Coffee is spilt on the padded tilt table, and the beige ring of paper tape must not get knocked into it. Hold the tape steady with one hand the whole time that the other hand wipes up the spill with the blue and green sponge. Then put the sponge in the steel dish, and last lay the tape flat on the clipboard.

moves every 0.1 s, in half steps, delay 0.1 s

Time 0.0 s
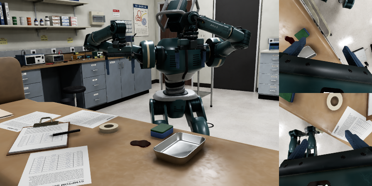C513 R471540548499600500401499487110e429502608 L554534535500600500599500512110e621504558

hold
R497500496498502499500 L496500498496508503500
R495502491496506500500 L494502495493522505500e511484505
R492502485493510501500 L487504489484540510500e523470511
R487502480490512502500 L483504485476560513497e529478510
R485504477487514503500 L477506482470574512500e528502502
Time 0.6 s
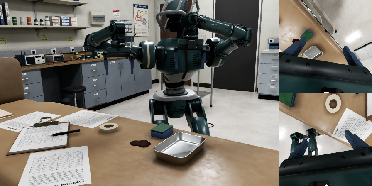C513 R469540545498600494400498495110e428503608 L551535533490599488597507477107e625500560

R483506472486516502500 L473508478463582511497e528518498
R484506470484518501500 L470508479457586506500
R481504471483520503500 L472506480453586501500
R481504471483518503500 L472504480451584496500
R481504471484518501500 L473504478449580491497
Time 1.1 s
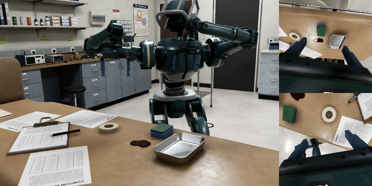C513 R464541538495598481401497510110e427508608 L544536528471590467559489420105e632506559

R481504471484518501500 L472506480446578487500e517510502
R479504470485518504500 L474506481444576483500
R481502471485518504500 L476504481442572478500
R483504472484518501500 L476504481441568475497
R484504474484518501500 L473504482438566472500
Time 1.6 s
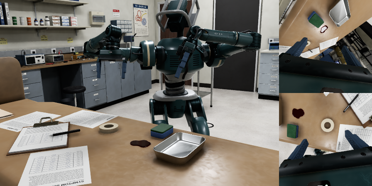C513 R459542530489594469404498527110e426513607 L537538522455573449493440420099e635509560

R485502477488514501500e500502500 L473504482437562469500
R487500480490512502500e501484507 L476504481434560466500
R487502485492510503500e501484507 L477504482434556461497
R492502489493508501500e501492503 L477504484435552459500
R495500491496506500500e498498504 L475504483434550457500
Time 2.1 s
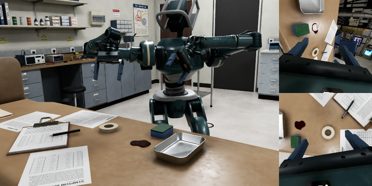C513 R456543526484591462407499537110e426512608 L530539518445555437441421483096e635507560

R498500495e500498500 L477504484435546455500
L477504484434542452497
L477504484435540450500
L478504485438538450500e471464506
L482504487445532453500e474464507
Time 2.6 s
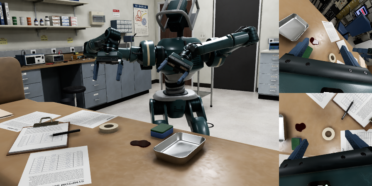C513 R456543525484591462408500539110e426512608 L524540514440540431420464549093e630500561

L483504489455526460500e472470506
L488502492468518471500
L494502495480510481500
L496502498490506488500
hold
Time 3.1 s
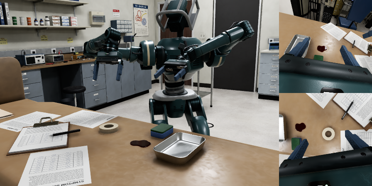C513 R456543525484591462408500539110e426512608 L521541512438536430425500566093e624494562

hold
hold
R500504500 L500502500
R500512500e499514502 L500510500e500512500
R500524500e499526502 L500524500e500526500
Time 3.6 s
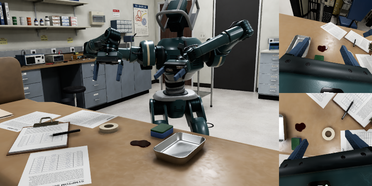C513 R456545525484591461408500538110e426513608 L521543512439537430425500566093e624495562

R500534500e499536502 L501536498e500538500
R498544499e499544502 L501546498e501544498
R500552500e499548502 L500552500e499550497
R500550500e499548502 L500550500e499550497
R500546500e499544502 L500544500e500546500
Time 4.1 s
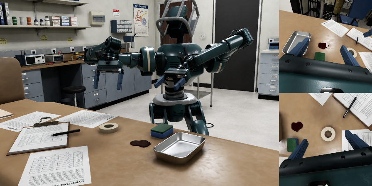C513 R456556525484591462408500538110e426524608 L521554512438537430425500566093e624507562

R500544500e499544502 L500544500e500544500
R500544500e499546502 L500546500e498544499
R500542500e499544502 L500542500e500542500
R500542500e499542502 L500540500e500540500
R500538500e499540502 L500538500e500538500
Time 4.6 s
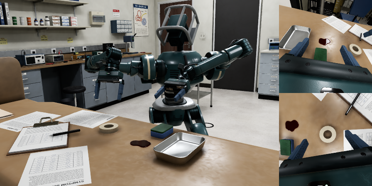C513 R456568525484591461408500539110e426536608 L521565512438537430425500566093e624518562

R500538500e499540502 L500540500e500540500
R500540500e499540502 L500540500e500542500
R500540500e499540502 L500540500e500540500
R500538500e499540502 L500538500e499538502
R500544500e499544502 L500542500e500542500
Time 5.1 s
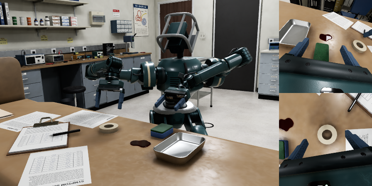C513 R456578525484591461408500538110e426546608 L521576512438537430425500566093e624529562

R500542500e499542502 L500542500e500542500
R500540500e499540502 L500540500e500540500
R500532500e500536500 L500532500e499534502
R500522500e502528501 L500522500e500524504
R500510500e500516500 L500510500
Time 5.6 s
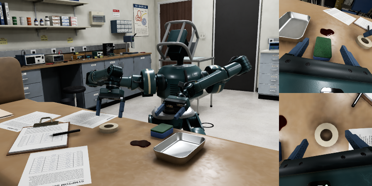C513 R456588525484591461408500538110e426556608 L521585512438537430425500566093e624538562

Re499504502
hold
hold
hold
R499520497 L496520498500500500496
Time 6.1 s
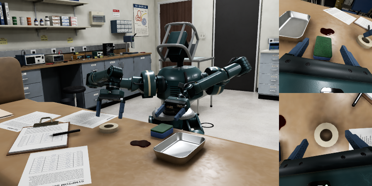C513 R456588525484591461408500539110e426556608 L521586512438537430425500566093e624539562

R497538492498500499500 L494538495500500500493
R496550489 L491550491
R497550492 L491548491
R498540495 L493540492
R498528495 L496528494
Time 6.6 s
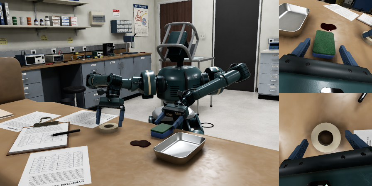C513 R455599523484591461408500538110e426558609 L519596510438537430425500566086e622548559

R499514497 L498514499
hold
hold
hold
R500500500499500502473 L500500500500500500460
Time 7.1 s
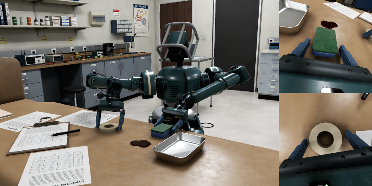C513 R455601522484591461408500538110e426558609 L518598510438536430425500566086e621549558

hold
R500500500500500500500
hold
hold
hold
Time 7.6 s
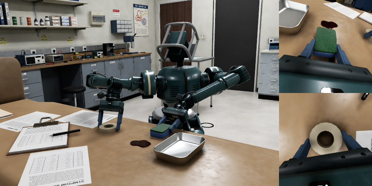C513 R455601523484590460408500538089e426558609 L518598510438536430425500566048e622549558

hold
hold
hold
hold
Le504512497
